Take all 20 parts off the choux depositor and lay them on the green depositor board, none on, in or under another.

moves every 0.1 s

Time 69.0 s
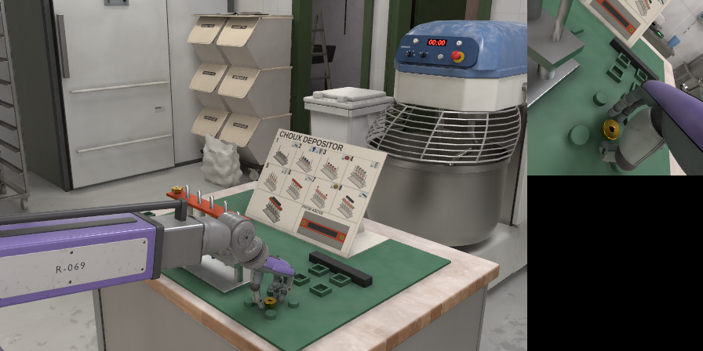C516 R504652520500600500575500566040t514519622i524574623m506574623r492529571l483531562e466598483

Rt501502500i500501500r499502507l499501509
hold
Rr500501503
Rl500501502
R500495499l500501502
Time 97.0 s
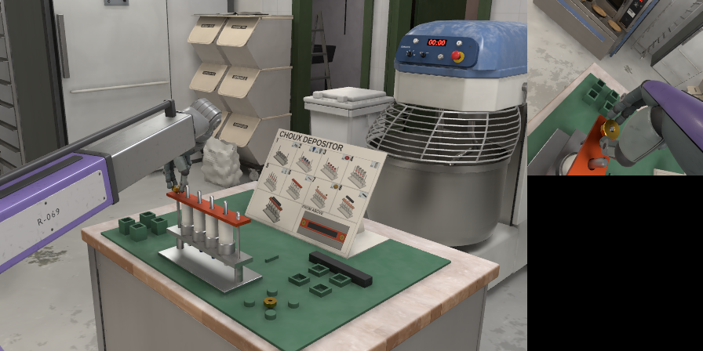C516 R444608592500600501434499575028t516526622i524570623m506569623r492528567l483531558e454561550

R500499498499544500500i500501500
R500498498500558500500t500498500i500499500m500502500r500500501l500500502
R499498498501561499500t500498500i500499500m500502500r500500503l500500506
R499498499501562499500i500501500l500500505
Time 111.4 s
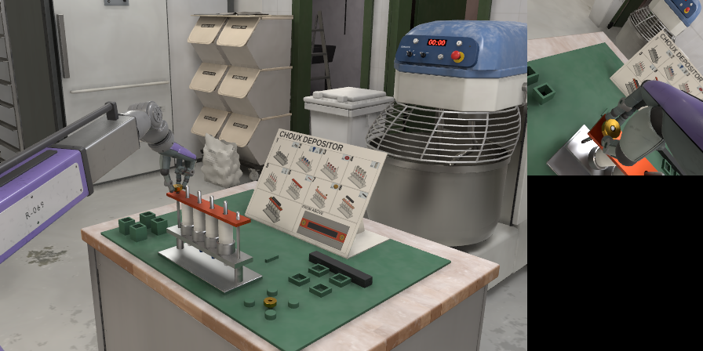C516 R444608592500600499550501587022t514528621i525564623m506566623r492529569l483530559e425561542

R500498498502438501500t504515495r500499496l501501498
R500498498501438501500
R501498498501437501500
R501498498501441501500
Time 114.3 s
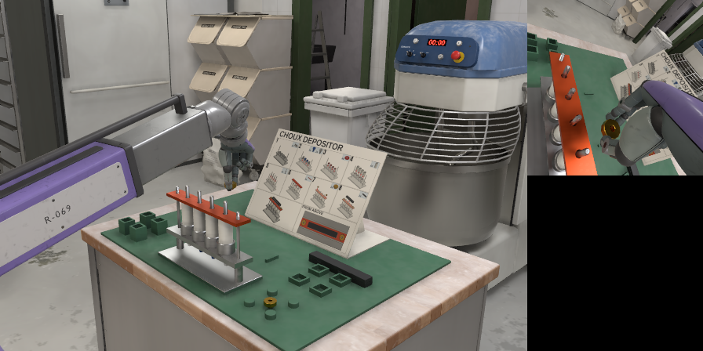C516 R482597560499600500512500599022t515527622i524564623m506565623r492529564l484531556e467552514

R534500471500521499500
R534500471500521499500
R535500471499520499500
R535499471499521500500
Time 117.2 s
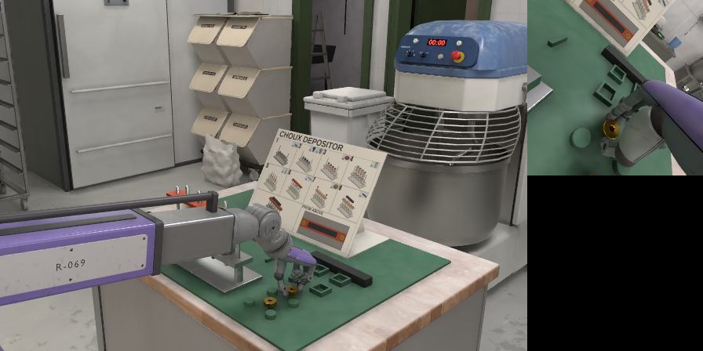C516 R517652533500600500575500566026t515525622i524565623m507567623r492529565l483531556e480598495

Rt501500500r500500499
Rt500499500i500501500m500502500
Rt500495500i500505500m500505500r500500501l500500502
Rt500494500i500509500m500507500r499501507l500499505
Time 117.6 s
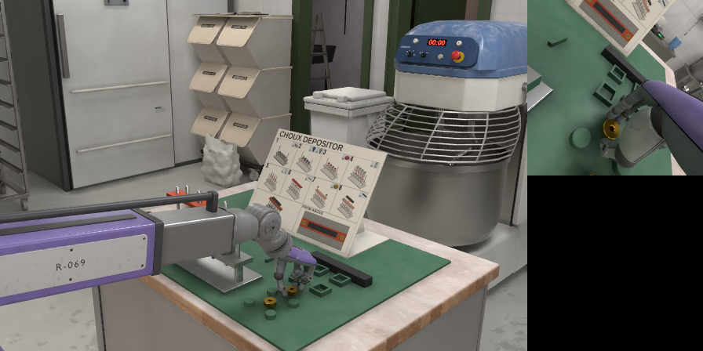C516 R517652533500600500575500566032t515522622i524569623m507570623r492529566l483531557e480598495

Rt500496500i500507500r499501505l499501507
Rt500499500l499501510
Rt500501500r500501503
Rr500501503l500501504
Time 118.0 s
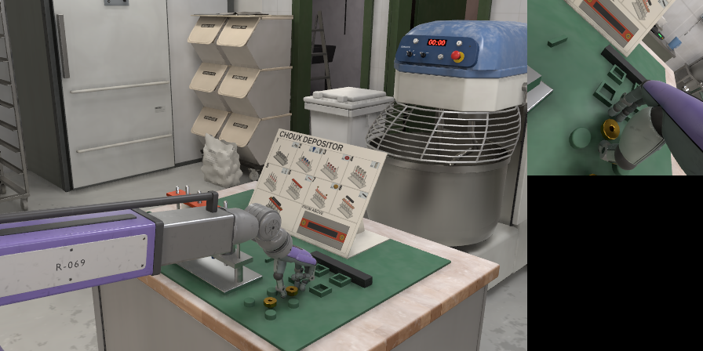C516 R517652533500600500575500566039t515520622i524574623m507574623r492530573l482531566e480598495

Rr500501503l500501502
Rr500501503l500501502
R500496499l500501502
R500491499r500500502
R500485499r500500502l501500501
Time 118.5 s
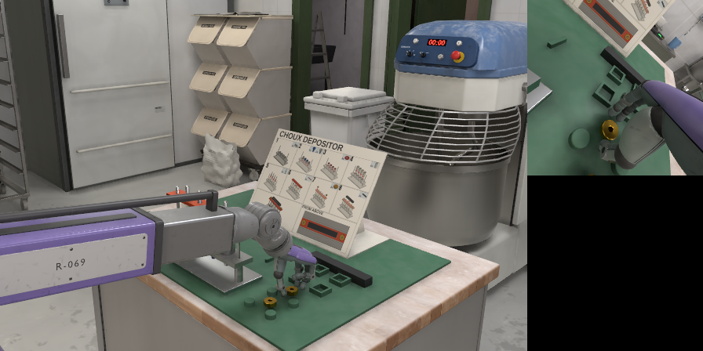C516 R517651533500600500575500566038t515521622i524574623m507574623r492531577l481532569e480597495

R499480498l501500502
R499479498
R500481499
R500488499
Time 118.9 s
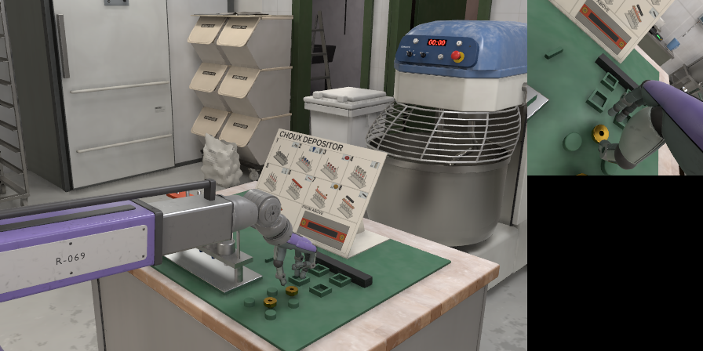C516 R517643533500600500575500566038t515521622i524574623m507574623r492531579l482532570e479591495

R500494499
hold
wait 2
Rt500496501i499505500m500502500r499500501
Rt500486502i499515499m499511501r498505516l499501507
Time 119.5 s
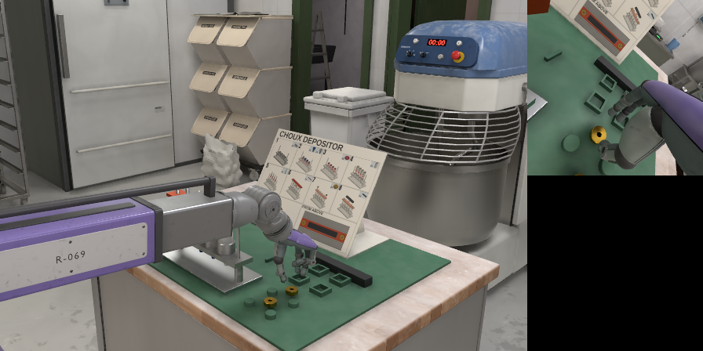C516 R517642533500600500575500566040t515520622i524575623m507575623r491531579l482532570e479590495

Rt500476501i498524497m498521501r496525536l496514525
Rt500475499i498523496m498526500r497551540l491541534
Rt500482498m498520499r498563523l491559521
Rl492552503
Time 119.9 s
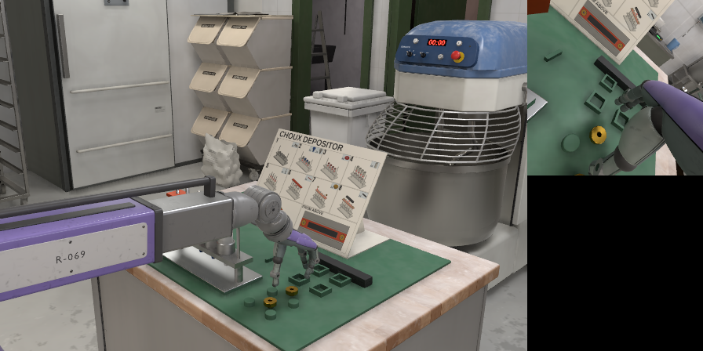C516 R517642533500600500575500566093t515493623i522602620m504602624r487579623l474570606e479590495

Rr500526497l498530494
Rt500499500l500512495
R500497499t500502500i500498501m500498500r500501499l501501499
R500490499t500506500i500495502m500494500r500494499l501496502
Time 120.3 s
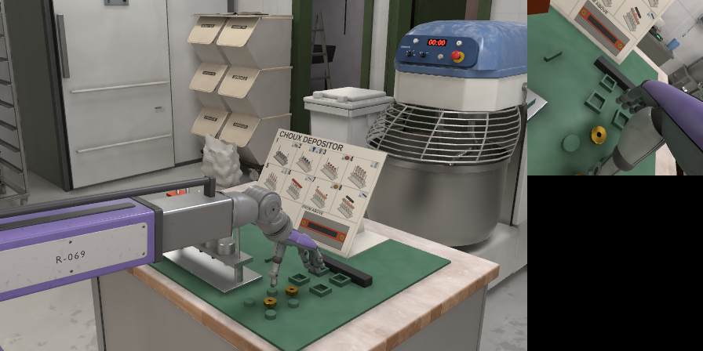C516 R517642533500600500575500566093t515490622i521603619m504605623r487605620l471600599e479590495

R500480499t500509500i500492502m500491500r500491499l501493503
R500467499t500511500i500491502m500490500r500490500
R500456499t500511500i500491502m500490500r500490500l500495502
R500449499t500511500i500493502m500489500r500495500l500496502
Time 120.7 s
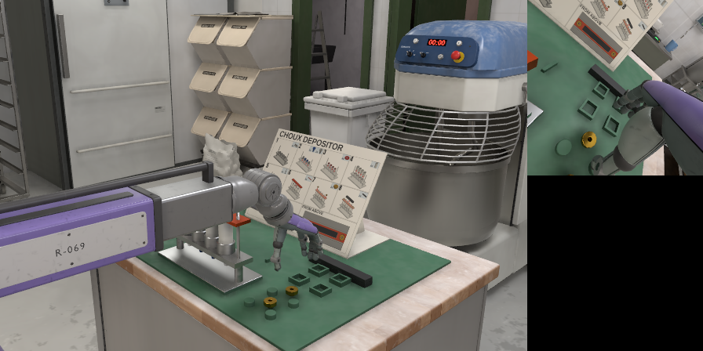C516 R517631533500600500575500566075t515503622i521592622m504593623r488592620l472593603e479580495

R499445499t500503500i500493501m500496500r500496500
R497445500t500501500m500496500r500496500l500495502
R494447502t500501500l500498501
R488455507t500502500l500498501
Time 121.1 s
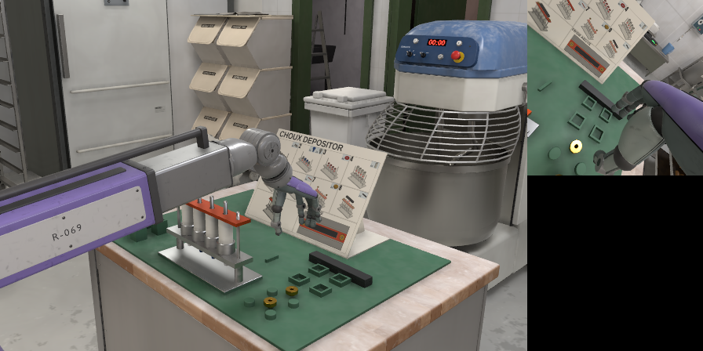C516 R516609533500600500575500566063t515507622i521585623m504586623r488586619l472588605e479563495

R480463512t500499500i500499500
R469475519t500505500i500496500m500498500
R461482523t500501500i499500500m500499500
R455489527t500503500i500499500m500499500
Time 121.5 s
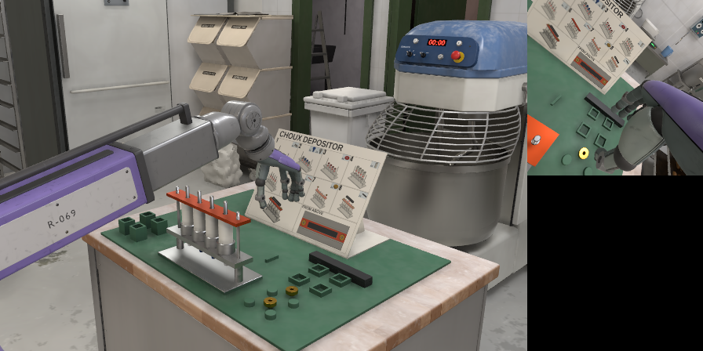C516 R507599539500600500575500566059t515510622i521583623m504585623r488586619l472587605e470553501

R453491528t500499500i500502500m500501500
R453494529
R452494529t500499500
R453497529
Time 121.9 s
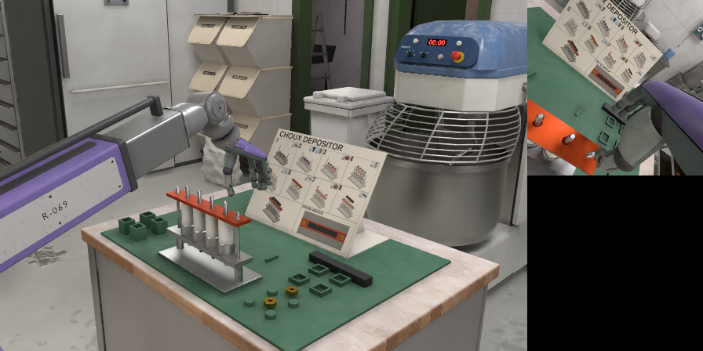C516 R487596553500600500575500566060t515510622i521585623m504585623r488586619l472587605e454551511

R454500529
R457505529500499500500
R463509526
R472510520500499501500
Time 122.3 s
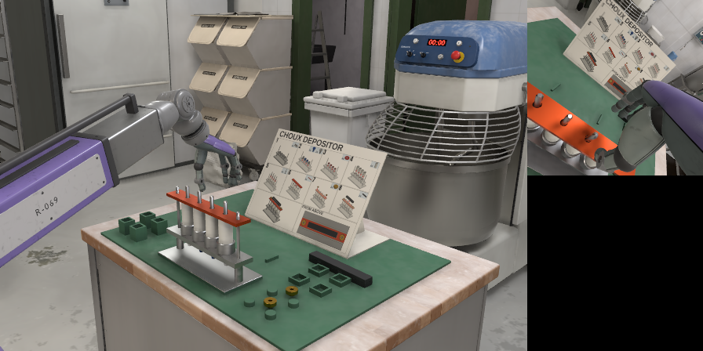C516 R470597564501600500575500567060t515510622i521585623m504586623r488586619l472587605e440553521

R482508513500499501500
R491503506
R497500501
hold
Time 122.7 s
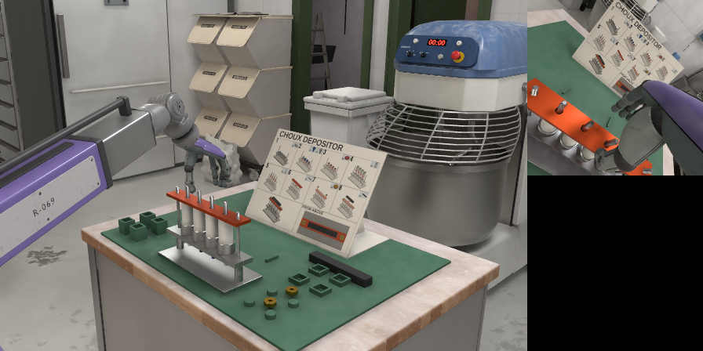C516 R465600568500600500574500567060t515510622i521585623m504586623r488586619l472587605e436554525

hold
R500501498
R500508498
R500517499
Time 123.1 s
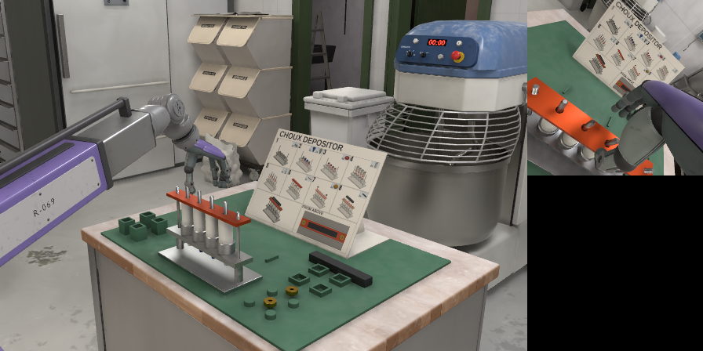C516 R465601568500600500574500567060t515510622i521585623m504586623r488586619l472587605e436556524

R501523499
R501525499
R501521498
R500516498
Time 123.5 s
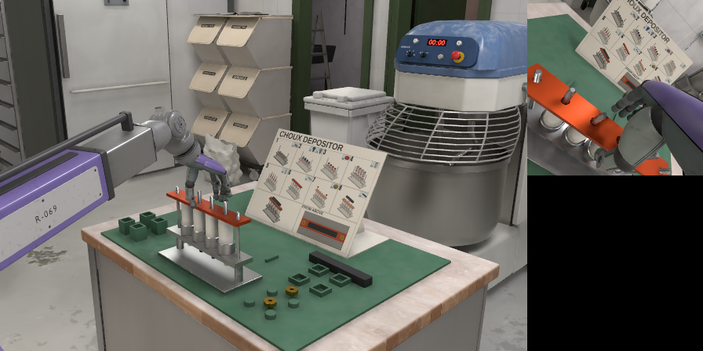C516 R465611568500600500574500567060t515510622i521585623m504586623r488586619l472587605e436563524

R500508498
hold
R500499499
Rt500502500i500499500m500498500r500498500l500499500
Rt500506500i500496500m500495500r500495500l500496501
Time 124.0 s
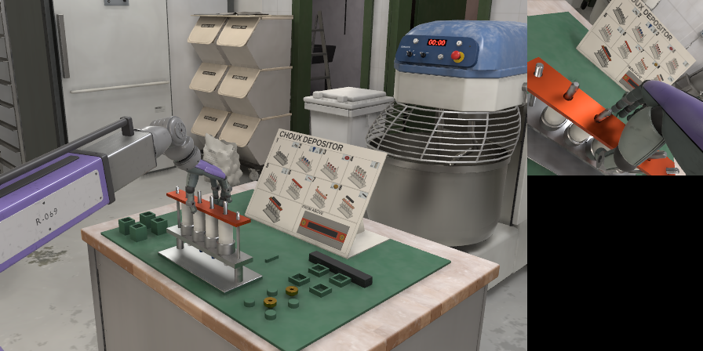C516 R465613568500600500574500567059t515511622i521584623m504585623r488585619l472586605e436565524

Ri500496500m500495500l500497501
Rt500503500i500496500m500495500r500495500l500499500
Rt500501500i500496500m500494500r500495500l500498500
Rt500501500i500496500m500494500r500495500l500498501
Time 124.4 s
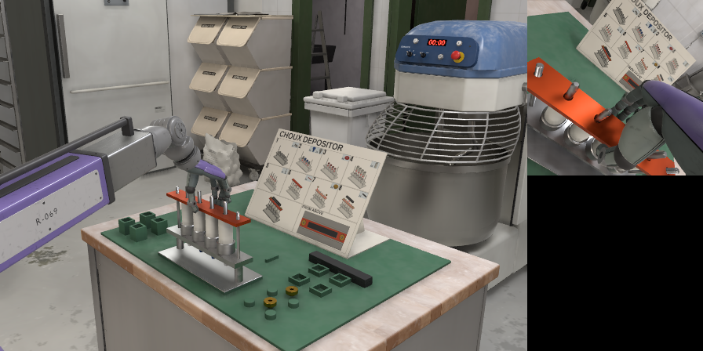C516 R465613568500600500574500567048t515515622i521579623m504577623r488578620l472583606e436565524

Rt500502500i500496500m500494500r500495500l500501500
Rt500503500i500495500m500494500r500495500l500501500
Ri500494500m500494500r500495500l500498501
Rt500499500i500494500m500499500r500495500l500496501
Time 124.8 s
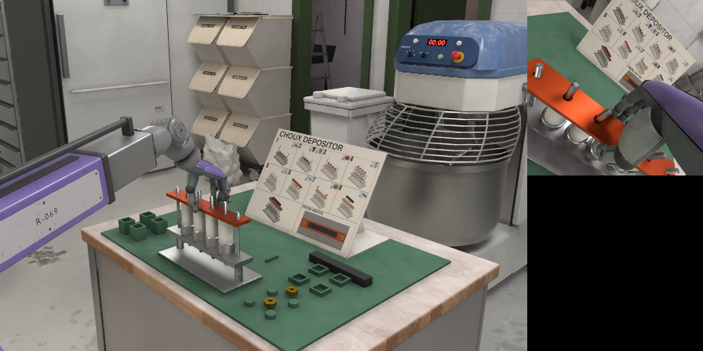C516 R465613568500600500574500567042t515516623i521573623m504572624r488572620l472582606e436565524

Ri500494500m500500499r500495500l500496501
Rt500511498i500495499m500495498r500498500l501494501
Rt501523495i500490498m500492498r500497499l501492501
Rt502530491i499486497m500490498r500495499l500490501
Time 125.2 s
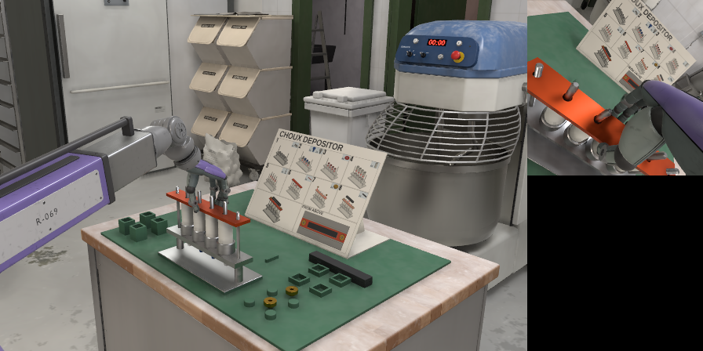C516 R465613568500600500574500567039t515518622i521572623m504572623r487572620l473574608e436565524

Rl500492500
Ri499484497m501489497l500494500
Ri500484497
Rl500499500
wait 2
R500498498
R500496498
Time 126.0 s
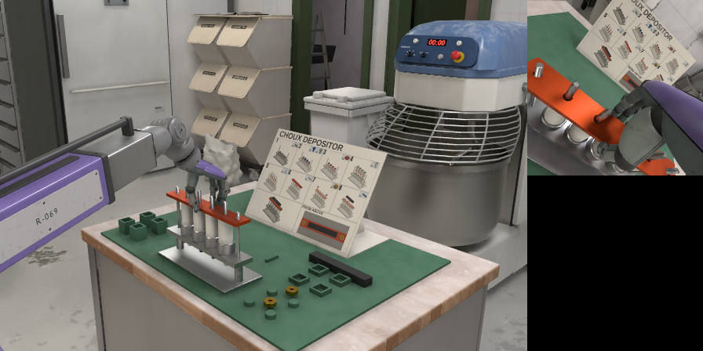C516 R465613568500600500574500567038t515518622i521572623m504572623r487572620l472566608e436565524

R500493498
R500490499
R500488499
R500487499
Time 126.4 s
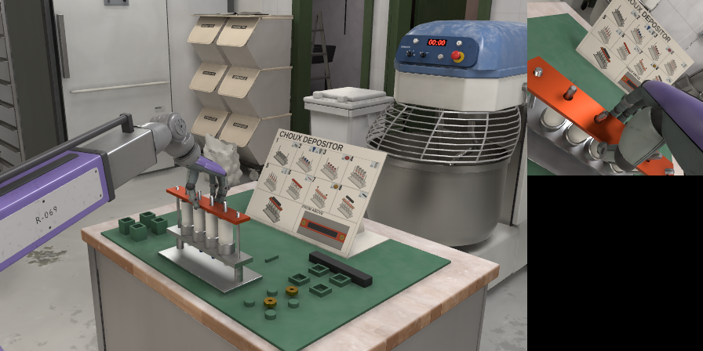C516 R465610568500600500574500567038t515518622i521572623m504572623r487572620l472566608e436563524

R500484498
R500483498
R500484498
R500485498
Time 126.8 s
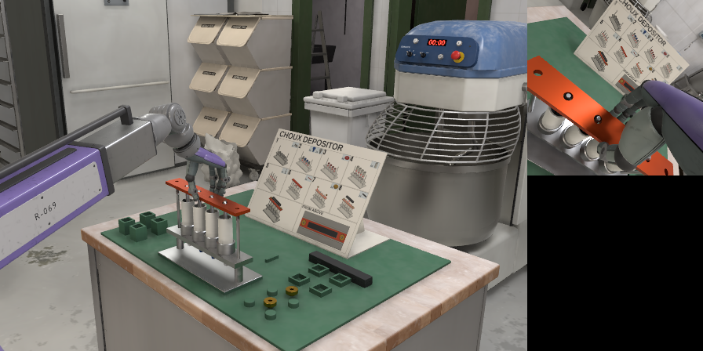C516 R465605568500600500574500567038t516518622i521572623m504571623r487571620l472566608e436559524

R500484499m500489497r501494498
R500484499
R500485499
R500486498r500497499
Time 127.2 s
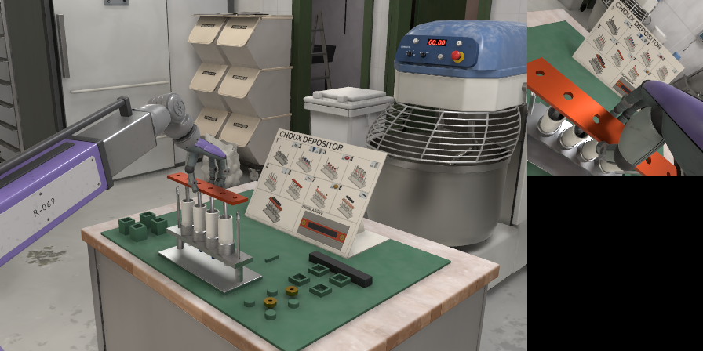C516 R465599568500600500574500567038t517518622i521571623m504571623r488570619l472566608e437554525

R500490498
hold
hold
hold
